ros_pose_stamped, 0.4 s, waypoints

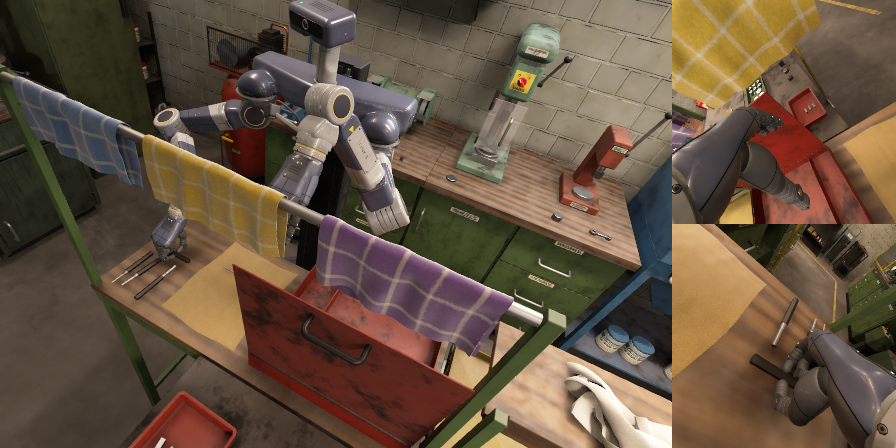R 501 -212 -3, 0 0 -100, 100 -1 0, 3, tips 18 32 106, 19 57 107, 6 44 72, -10 40 64, -21 39 58. L 561 189 400, 0 0 -100, -100 0 0, 96, tips 15 12 123, 21 -106 124, 4 -106 125, -13 -107 122, -28 -104 102. Base. Camera 1013 450 873, -71 -24 -66, -44 89 15
right_pose: {position: {x: 0.5007, y: -0.2121, z: -0.0032}, orientation: {x: -0.710, y: -0.704, z: -0.002, w: 0.000}}
right_gripper: {position: 0.0035}
right_thumb: {thumb_x: 0.0177, thumb_y: 0.0320, thumb_z: 0.1060}
right_index: {index_x: 0.0185, index_y: 0.0571, index_z: 0.1073}
right_middle: {middle_x: 0.0063, middle_y: 0.0439, middle_z: 0.0723}
right_ring: {ring_x: -0.0102, ring_y: 0.0401, ring_z: 0.0641}
right_little: {little_x: -0.0213, little_y: 0.0394, little_z: 0.0579}
left_pose: {position: {x: 0.5614, y: 0.1887, z: 0.3995}, orientation: {x: 0.707, y: -0.707, z: -0.001, w: 0.001}}
left_gripper: {position: 0.0960}
left_thumb: {thumb_x: 0.0150, thumb_y: 0.0120, thumb_z: 0.1231}
left_index: {index_x: 0.0211, index_y: -0.1057, index_z: 0.1242}
left_middle: {middle_x: 0.0040, middle_y: -0.1062, middle_z: 0.1253}
left_ring: {ring_x: -0.0125, ring_y: -0.1069, ring_z: 0.1215}
left_little: {little_x: -0.0281, little_y: -0.1044, little_z: 0.1022}
base: {forward: 0.0000, left: 0.0000, turn_left: 0.000}

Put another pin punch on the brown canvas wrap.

right_pose: {position: {x: 0.5006, y: -0.2127, z: 0.0007}, orientation: {x: -0.710, y: -0.704, z: -0.001, w: 0.000}}
right_gripper: {position: 0.0000}
right_thumb: {thumb_x: 0.0177, thumb_y: 0.0351, thumb_z: 0.1052}
right_index: {index_x: 0.0186, index_y: 0.0540, index_z: 0.1061}
right_middle: {middle_x: 0.0064, middle_y: 0.0439, middle_z: 0.0684}
right_ring: {ring_x: -0.0102, ring_y: 0.0400, ring_z: 0.0602}
right_little: {little_x: -0.0204, little_y: 0.0404, little_z: 0.0547}
left_pose: {position: {x: 0.5616, y: 0.1890, z: 0.3994}, orientation: {x: 0.707, y: -0.707, z: -0.001, w: 0.000}}
base: {forward: -0.0006, left: 0.0001, turn_left: 0.000}
